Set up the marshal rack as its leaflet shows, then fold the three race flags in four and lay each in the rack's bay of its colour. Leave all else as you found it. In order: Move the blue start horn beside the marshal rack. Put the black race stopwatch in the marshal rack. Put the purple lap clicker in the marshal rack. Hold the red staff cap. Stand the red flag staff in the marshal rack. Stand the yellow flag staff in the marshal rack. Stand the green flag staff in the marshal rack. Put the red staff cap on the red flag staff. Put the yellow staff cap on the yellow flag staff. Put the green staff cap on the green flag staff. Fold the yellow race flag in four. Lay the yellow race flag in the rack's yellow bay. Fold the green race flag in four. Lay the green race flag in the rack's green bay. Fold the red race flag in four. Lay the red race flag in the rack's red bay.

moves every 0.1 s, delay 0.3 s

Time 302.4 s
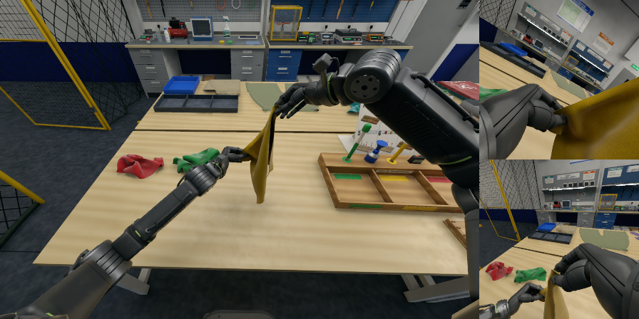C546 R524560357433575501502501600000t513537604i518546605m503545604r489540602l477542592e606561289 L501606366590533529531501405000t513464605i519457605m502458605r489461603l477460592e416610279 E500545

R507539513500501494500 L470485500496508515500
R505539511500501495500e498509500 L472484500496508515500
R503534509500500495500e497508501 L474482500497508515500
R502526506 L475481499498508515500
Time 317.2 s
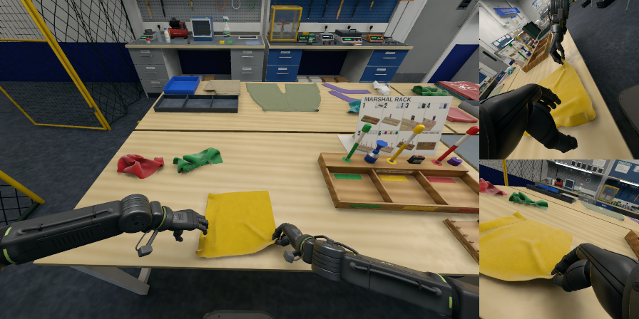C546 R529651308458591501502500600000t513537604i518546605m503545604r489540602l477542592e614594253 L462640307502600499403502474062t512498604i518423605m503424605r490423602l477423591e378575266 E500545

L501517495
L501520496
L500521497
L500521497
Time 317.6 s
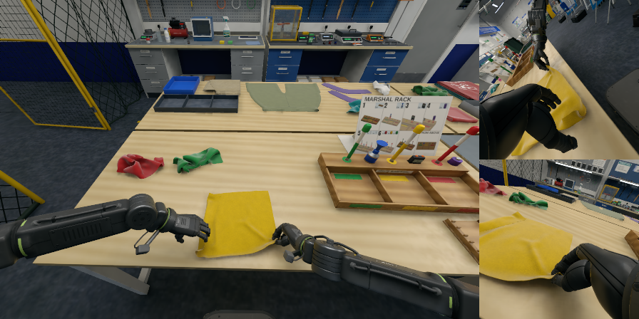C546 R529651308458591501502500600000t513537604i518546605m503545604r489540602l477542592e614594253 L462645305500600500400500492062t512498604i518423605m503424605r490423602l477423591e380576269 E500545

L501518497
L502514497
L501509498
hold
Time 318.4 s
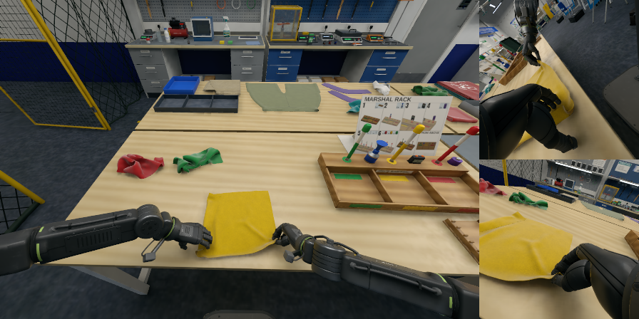C546 R529651308458591501502500600000t513537604i518546605m503545604r489540602l477542592e614594253 L462654304500600500400500492062t512498604i518423605m503424605r490423602l477423591e382580269 E500545

hold
Lt500496500i500502500m500501500r500503500l500501501
Lt500491500i500505500m500502500
Lt500493500i500506500m500505500r500504500l500505501
L500499498t500496500i500505500m500505500r500504500
Lt500499500i500502500m500501500r500504500
Lt500494500i500504500m500501500
Lt500500501i500501500m500502500
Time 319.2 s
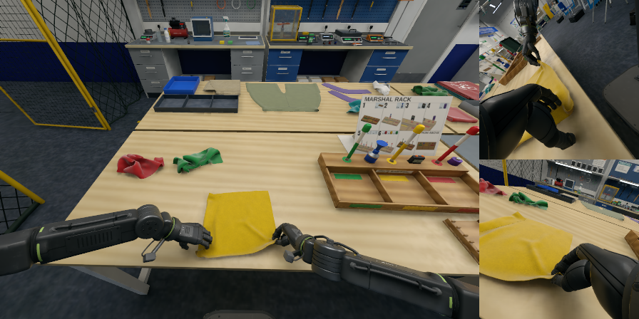C546 R529651308458591501502500600000t513537604i518546605m503545604r489540602l477542592e614594253 L463654304500600500400500492051t513491604i518428605m503427605r490427602l477427592e382580269 E500545

Lt500498500i500503500r500502500l500502500
L499499499t500499500i500503500m500505500r500504500l500504500
L499498499i500501500m501500500r500506500l500505500
Lt500493499i500503500m500501500r500505500l500505500
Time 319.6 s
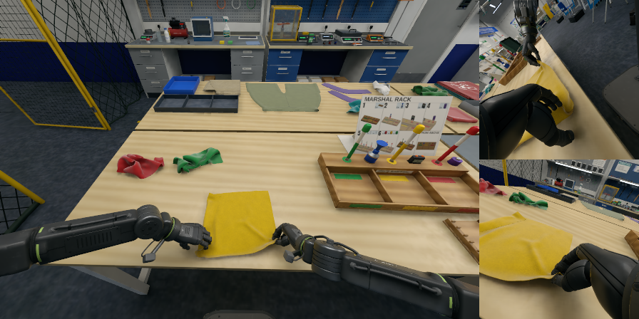C546 R529651308458591501502500600000t513537604i518546605m503545604r489540602l477542592e614594253 L463654303500600500400500492046t513489605i518431605m503429605r490430602l477428592e381580269 E500545

Lt500499500i500501500r500502500l500501500
Lt500496500i500503500m500503500r500503500l500503500
Lt500500501m500502500l500501500
L499500499t500498500i500504500m500505500l500502500
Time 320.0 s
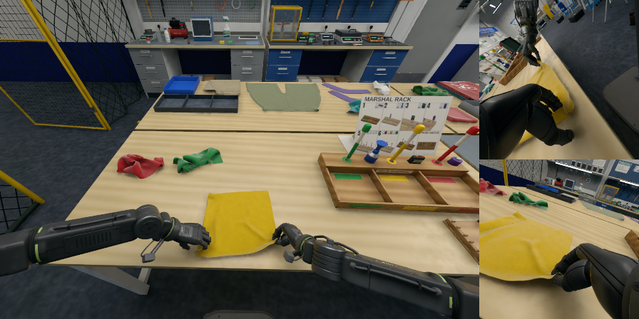C546 R529651308458591501502500600000t513537604i518546605m503545604r489540602l477542592e614594253 L462654303500600500400500492039t513485604i518434605m503432605r490436602l477434592e381580269 E500545

Lm500505500
Lt500497499i500501500m500501500r500502500l500503500
Lt500492499i500503500m500501500r500503500l500504500
Lt500499500i500501500r500502500l500502500
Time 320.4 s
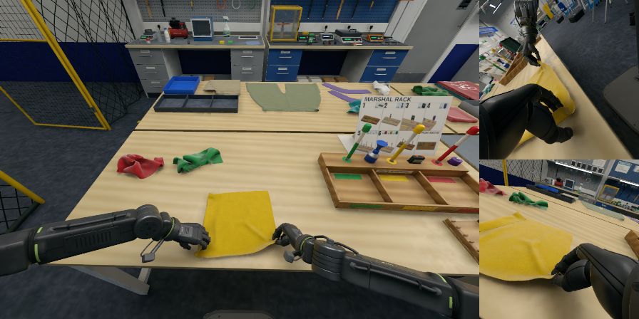C546 R529651308458591501502500600000t513537604i518546605m503545604r489540602l477542592e614594253 L462654303500600500400500492034t513483604i518438605m503436605r490438602l477436592e381580269 E500545

L500499499t500496500i500503500m500503500r500504500l500503500
Lt500501501i500502500m500505500r500501500l500501500
Li500501500m500501500r500503500l500503500
Lt500495499i500503500m500501500r500503500l500503500
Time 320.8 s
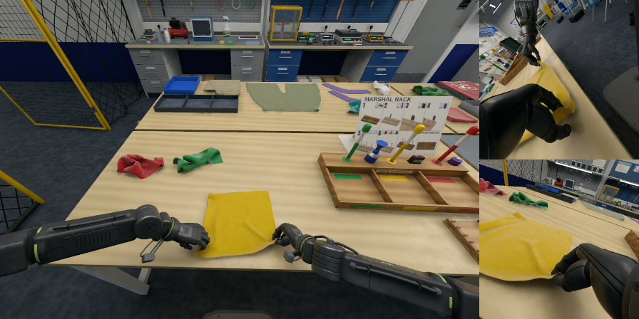C546 R529651308458591501502500600000t513537604i518546605m503545604r489540602l477542592e614594253 L462654303500600500400500492028t513479604i518440605m503437605r490441602l477439592e381580269 E500545

Lt500497500i500504500m500504500
Lm500505500
Lm500505500
Lt500497500i500502500m500500499r500503500l500504500
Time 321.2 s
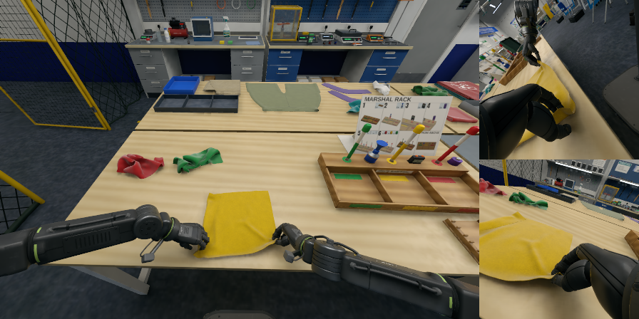C546 R529651308458591501502500600000t513537604i518546605m503545604r489540602l477542592e614594253 L462654303500600500400500492022t513476604i518443605m503440605r490444602l477443592e381580269 E500545

L499499499t500499500m500502500l500503500
Lt500498500i500501500m500501500r500505500l500505500
Lt500495498i500502499m500503500
Lt500498500i500502500m500503500r499500500l501500500
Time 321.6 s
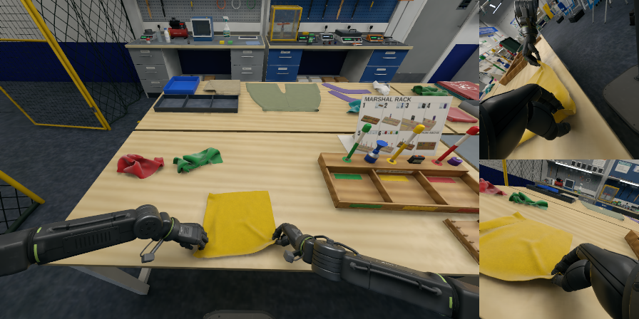C546 R529651308458591501502500600000t513537604i518546605m503545604r489540602l477542592e614594253 L462654303500600500400500492017t513475604i518446605m503444605r490447602l477446592e381580269 E500545

Lt500497499i500501500m500501500r500501500l500501500
Lt500495499i500502500m500501500
Lt500502500i500499500r500500499l500500499
Lt500498500i500501500m500501500r500502500l500502500
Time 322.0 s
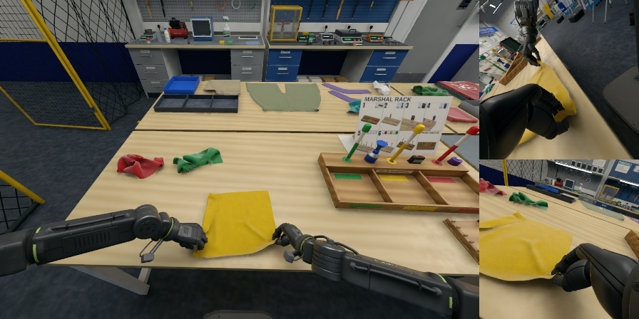C546 R529651308458591501502500600000t513537604i518546605m503545604r489540602l477542592e614594253 L462654303500600500400500492012t513472604i517448605m504447605r489449602l477448592e381580269 E500545

Lt500502501m500502500r499500500l501500500
Li500499500m499500500r500502500l500502500
Lt500496499i500502499m500502499r500502500l500502500
Lt500501500i500501500m500501500r501500500l499500500
Lt500497499r500501500l500501500
Lt501494499i500503500m500501500r500501500
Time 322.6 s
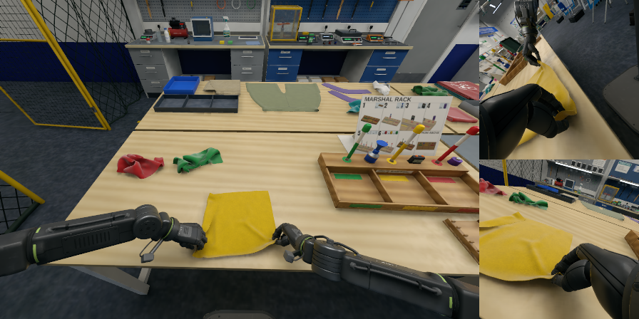C546 R529651308458591501502500600000t513537604i518546605m503545604r489540602l477542592e614594253 L462654303500600500400500492008t513469604i517449604m503449605r489452602l477450592e381580269 E500545

Lt501490497i500504499m500502499
Lt500503501i500500501m500501500r500498500l500498500
Lt499504501i500499500r500502500l500502500
Lt499500500i500502499m500501500
Lt501492497i500505498m500502499r500503500
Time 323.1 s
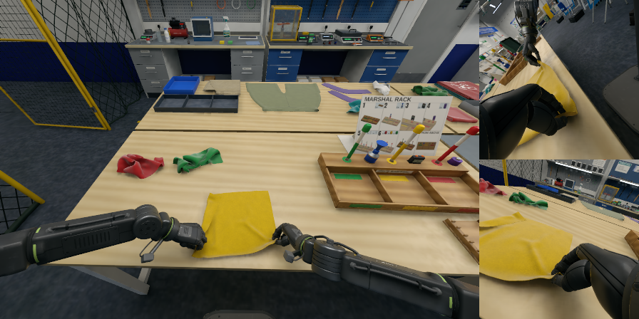C546 R529651308458591501502500600000t513537604i518546605m503545604r489540602l477542592e614594253 L462654303500600500400500492001t514464602i518451605m503451604r490452602l477451592e381580269 E500545

Lt500503501i500500501m500500501r500497500l500497500
L499499499t500503501i500497501m500499500r500501500l500501500
Lt500499500i500499500m500501500
Lt501491498i500504499m500503499
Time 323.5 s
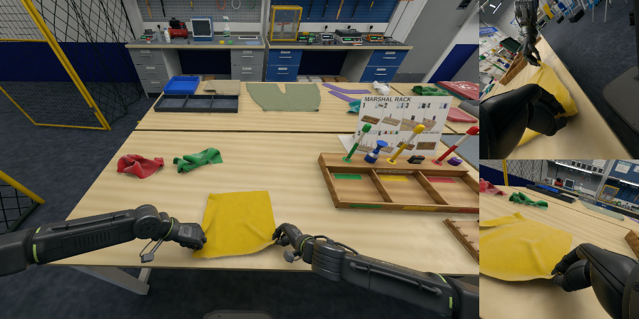C546 R529651308458591501502500600000t513537604i518546605m503545604r489540602l477542592e614594253 L462654303500600500400500492000t513465602i518453604m503451604r490454602l477452592e381580269 E500545

Lt501491497i500505498
Lt499505502i500499501m500499501r500498500l500498500
L500500499t500501500i500501500m500500501r500501500l500501500
Lt500496499i500503500m500502500
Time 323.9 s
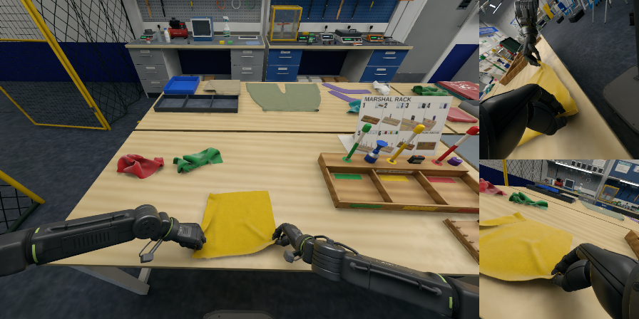C546 R529651308458591501502500600000t513537604i518546605m503545604r489540602l477542592e614594253 L461653303500600500400500492000t513464603i518452605m503453604r490455602l476453592e381579269 E500545

Lt500503501i500501500m500501500r500498500l500498500
Lt500499501i500503500m500505500r500505500l501505500
Li500504500m500505500
Lt500497500m500505500
Lt500495500i500505499m500506499r500504499l500504500
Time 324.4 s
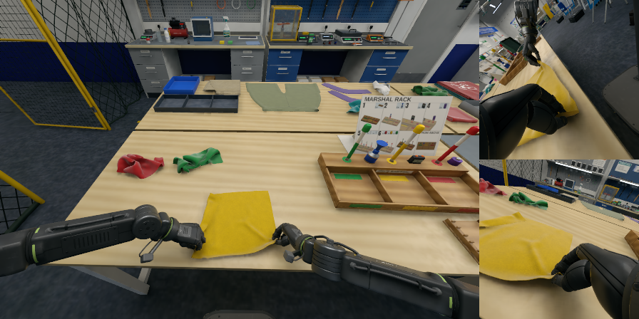C546 R529651308458591501502500600000t513537604i518546605m503545604r489540602l477542592e614594253 L461654303500600500400500492000t513466604i518454605m503454605r489455603l476453592e381579268 E500545

Li500506499m500506499
Lt500493499
Lt500497499i499506498
Lt500492498i499504499
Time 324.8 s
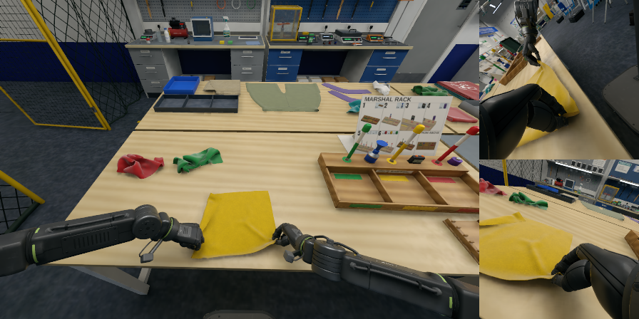C546 R529651308458591501502500600000t513537604i518546605m503545604r489540602l477542592e614594253 L461654303500600500400500492000t513466606i518456606m503458606r489461602l476460592e381579268 E500545

Lt500487496i499506498m501505498
Lt501482494i499508497m501506497
Lt501482494
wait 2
R500496501500500501500 L500497500498498499500
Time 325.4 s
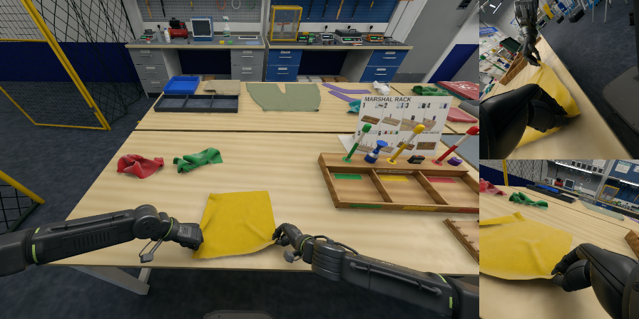C546 R529651308458591501502500600000t513537604i518546605m503545604r489540602l477542592e614594253 L461654303500600500400500492000t513465606i518456606m502459607r489461602l477461592e381579268 E500545

R500491502500500503500 L499495501496495499500
R500485504500500504500e505490504 L498491503493490498500
R501480506500500506500e507486505 L497488504491487498500
R501477507500500506500 L497486505489485497500
R501476508500500506500 L498485505488484497500
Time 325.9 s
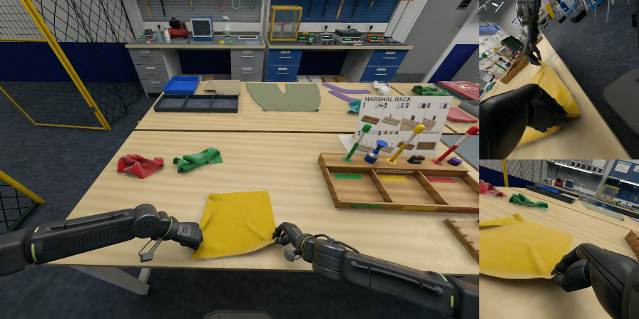C546 R529649308456590501502500600000t513537604i518546605m503545604r489540602l477542592e614593253 L461652304501600496401501488000t513465606i518456606m502459607r489461602l477461592e380579268 E500545

R501475510500500506500 L498485506488484497500
R501474511500500505500 L499485507488484497500
R501474512500500505500 L498486508489484496500
R501474512500500504500 L498486508490483495500
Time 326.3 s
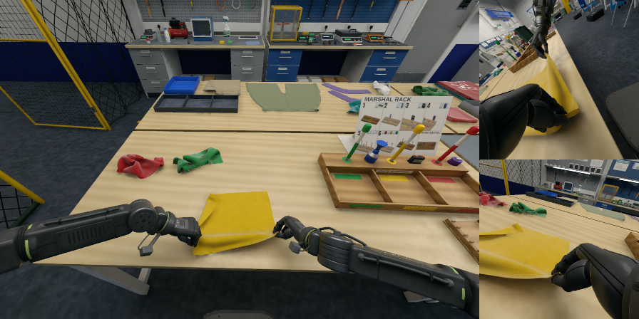C546 R529642311450587501502500600000t513537604i518546605m503545604r489540602l477542592e617588255 L461648305506599484404501471000t513465606i518456606m502459607r489461602l476461592e379577268 E500545

R501475513500500504500 L497487509491483494500
R501476512500500504500 L497487509492482494500
R500479510500500504500 L497488509492482494500
R500483508 L497488509493482493500
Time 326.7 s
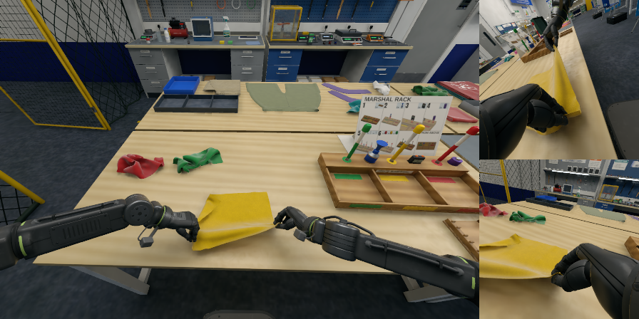C546 R529634315446584501502500600000t513537604i518546605m503545604r489540602l477542592e618585256 L460643308514596475411501454000t513465606i518456606m502459607r489461602l476461592e378576267 E500545

L497488509493482493500
L497488510493482493500
R500498500 L497488509492483493500
L498488510492483493500
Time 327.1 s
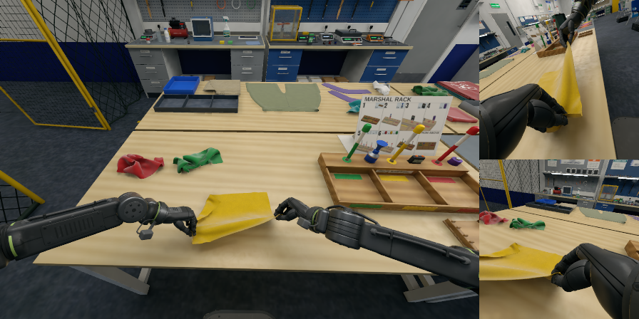C546 R529628318443582501502501600000t513537604i518546605m503545604r489540602l477542592e619582258 L460639311527592471422503438000t513465606i518456606m502459607r489460602l476461592e377574264 E500545

L498488510492483493500
L498488511493483494500
L499490510494485495500
L499492507496488496500
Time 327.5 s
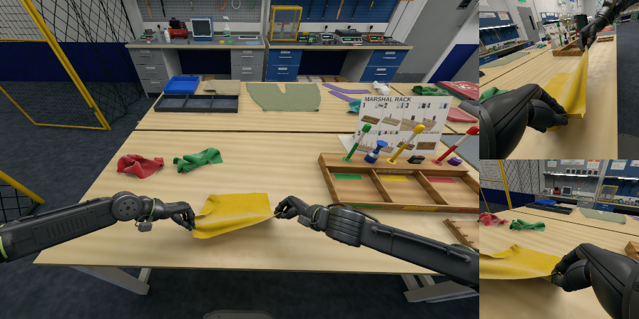C546 R529628319443582501502500600000t513537604i518546605m503545604r489540602l477542592e619582258 L460635315539587469435502424000t513465606i518456606m502459607r489460602l476461592e376573263 E500545

L500495504497493497500
hold
hold
hold
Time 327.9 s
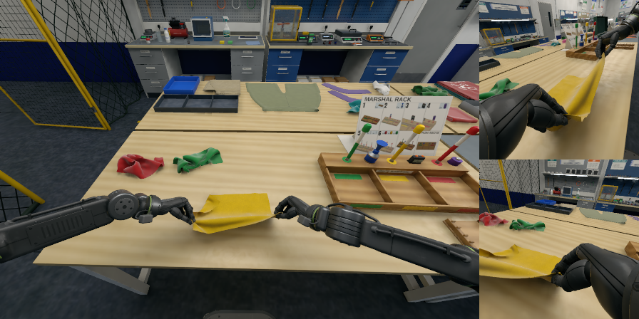C546 R529628319443582501502500600000t513537604i518546605m503545604r489540602l477542592e619582258 L459633318548582470447500415000t512465606i518456606m502459607r489461602l476461592e375572262 E500545

hold
R500493501 L499494501500498499500
R500485505 L499488505499495498500
R500476510 L499479511498493496500
R501469514501500500500 L499472517498491495500
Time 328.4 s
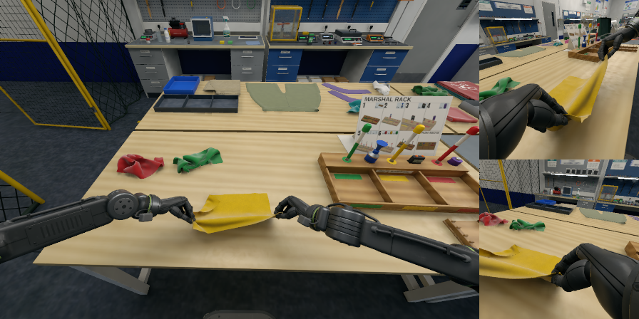C546 R529627319443582501502501600000t513537604i518546605m503545604r489540602l477542592e619582258 L459632318549582470448500415000t512465606i518456606m502459607r489461602l476461592e375572262 E500545

R501466517 L499469521497490494500
R501464519 L500468522497489493500e499490504
R500465519 L500469521497488493500
R500465519500500501500 L500469521497488493500
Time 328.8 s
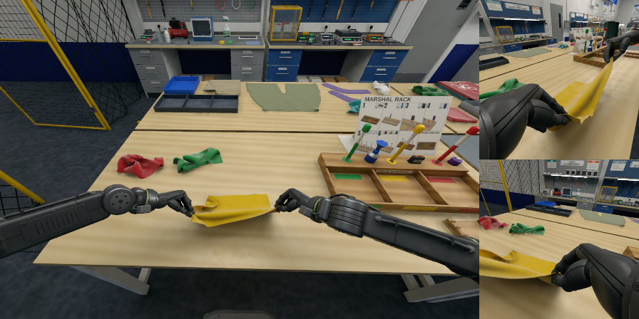C546 R529619323443582501502500600000t513537604i518546605m503545604r489540602l477542592e619579261 L459625323555579473456500410000t512465606i518456606m502459607r489461602l476461592e375570262 E500545

R499466520 L500470521497489493500
R500466521 L500470522498490493500
R501467523 L501471524498491494500
R501468524e494490519 L501472526499491495500
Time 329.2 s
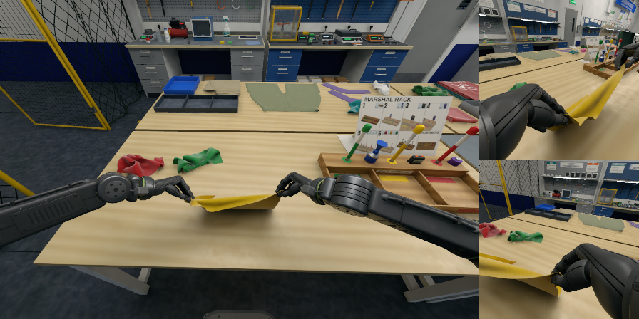C546 R529607330443582501502500600000t513537604i518546605m503545604r489540602l477542592e618577265 L459614331565573478469500405000t512464605i518456606m502459607r489461602l476461592e375567263 E500545

R501469525 L502473527499492495500
R501469526 L502474527500493495500
R501469527 L502474527499493495500
R500469528 L501475528500493496500
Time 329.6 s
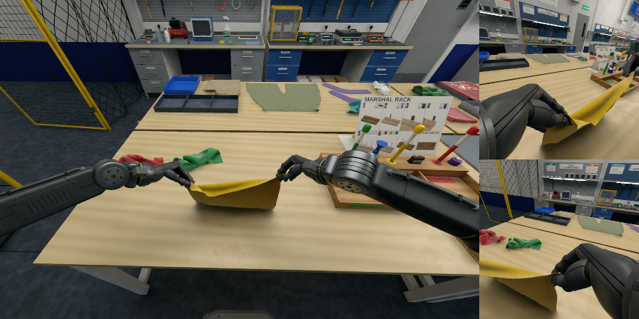C546 R529598337442582501502500600000t513537604i518546605m503545604r489540602l477542592e616574271 L460606338571569483477500403000t512464605i518456606m502459607r489461602l476461592e376567266 E500545

R500469530 L500476529499493496500
R500471530 L500477529500493496500
R501477526 L500481525499494496500
R502483520 L500486520500495497500
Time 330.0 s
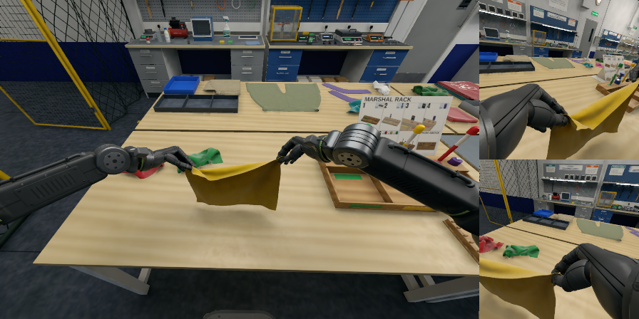C546 R529587347442582501502500600000t513537604i518546605m503545604r489540602l477542592e613572278 L460597349575565488485499401000t513464605i518456606m502459607r489461602l477461592e378566270 E500545

R502489511 L500491512
hold
hold
hold
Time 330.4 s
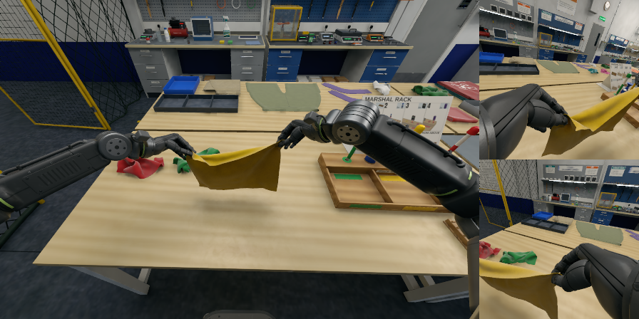C546 R530582354442582501502500600000t513537604i518546605m503545604r489540602l477542592e610570282 L460593355578562491489499401000t513464605i518456606m502459607r489461602l477461592e380566274 E500545

hold
hold
hold
hold
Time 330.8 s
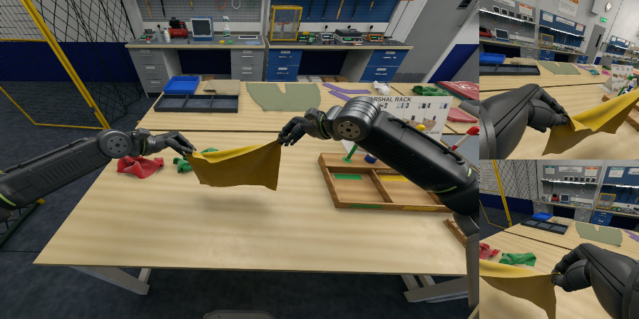C546 R530582354442582501502500600000t513537604i518546605m503545604r489540602l477542592e610570283 L460593356578562492490500401000t513464605i518456606m502459607r489461602l477461592e380566274 E500545

hold
hold
hold
hold
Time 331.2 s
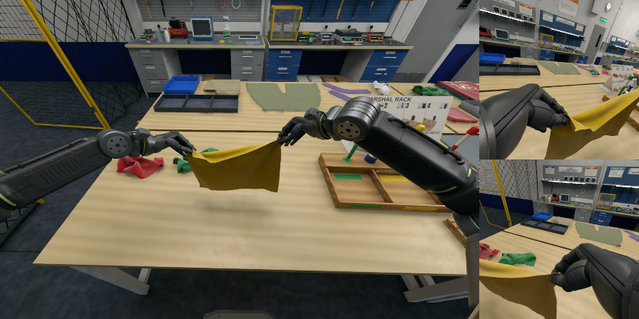C546 R530582354442582501502500600000t513537604i518546605m503545604r489540602l477542592e610570283 L460593356578562492490500401000t513464605i518456606m502459607r489461602l477461592e380566274 E500545

hold
hold
hold
hold
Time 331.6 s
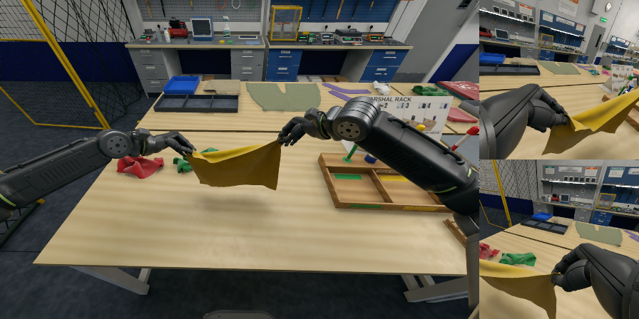C546 R530582354442582501502500600000t513537604i518546605m503545604r489540602l477542592e610570283 L460593356578562492490500401000t513464605i518456606m502459607r489461602l477461592e380566274 E500545

hold
hold
hold
hold
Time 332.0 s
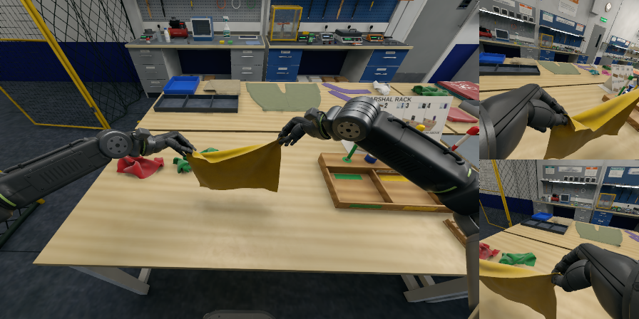C546 R530582354442582501502500600000t513537604i518546605m503545604r489540602l477542592e610570283 L460593356578562492490500401000t513464605i518456606m502459607r489461602l477461592e380566274 E500545

hold
hold
hold
R501500488 L503499487
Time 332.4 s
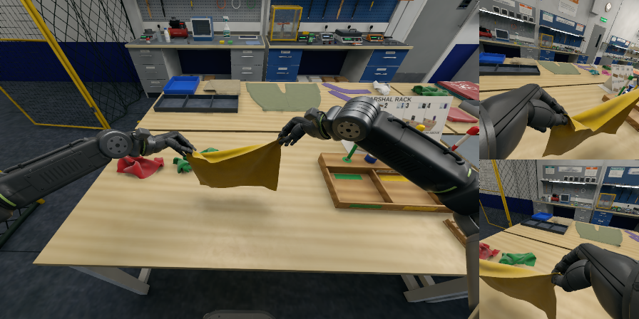C546 R530582354442582501502500600000t513537604i518546605m503545604r489540602l477542592e610570283 L460593356578562492490500401000t513464605i518456606m502459607r489461602l477461592e380566274 E500545

R502501475 L505499475
R505502460 L507499459500500501500
R506503450 L509500450500501502500
R508506449 L509503448
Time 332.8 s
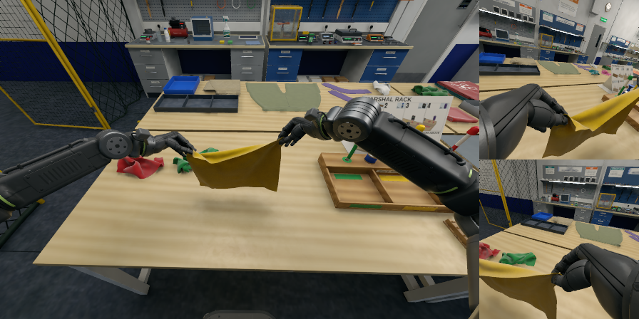C546 R530582351442582501502500600000t513537604i518546605m503545604r489540602l477542592e611570281 L461593353578562492490500400000t513464605i518456606m502459607r489461602l477461592e379566272 E500545

R508509452 L508506451500501502500
R507513459 L507507458500501502500
R505516464 L507507464500501502500
R504518471 L506508472500501502500
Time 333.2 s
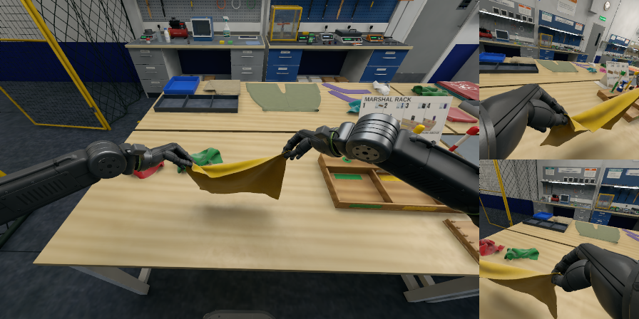C546 R532584337442582502502499600000t513537604i518546605m503545604r489540602l477542592e618568272 L463594338577564492490500401000t513464605i518456606m502459607r489462602l477461592e374563264 E500545

R504518477500499499500 L504511479500500502500
R503519484 L502514486500500502500
R502520490 L501517493500501502500e500500501
R501523498e500503497 L501523503
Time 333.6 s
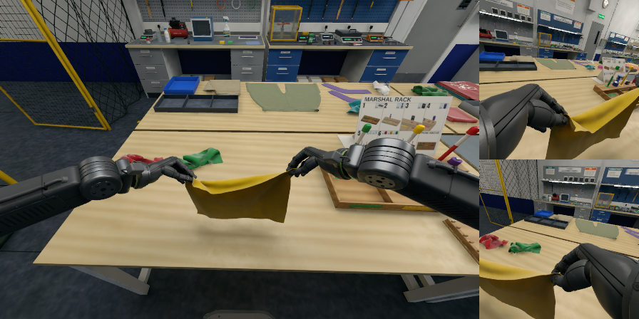C546 R533589327442582502502500600000t513537604i518546605m503545604r489540602l477542592e622567263 L465596329575565492490500401000t513464605i518456606m502459607r489462602l477461592e373563259 E500545

R500526505 L501528512
R500528513 L500528519
R501526519 L501523524
R501521525 L501516528
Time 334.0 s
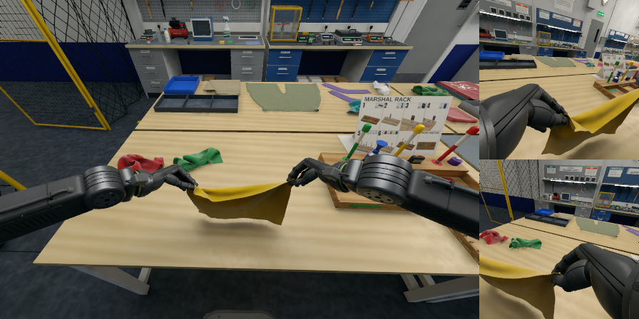C545 R534596326443582501502499600000t513537604i518546605m503545604r489540602l477542592e622568261 L465603329574567491489500401000t513464605i518456606m502459607r489462602l477461592e373563261 E500545

R501515528 L501512532
R501510532 L500509534
R501508535500501500500 L500509535
R500508536 L500511535
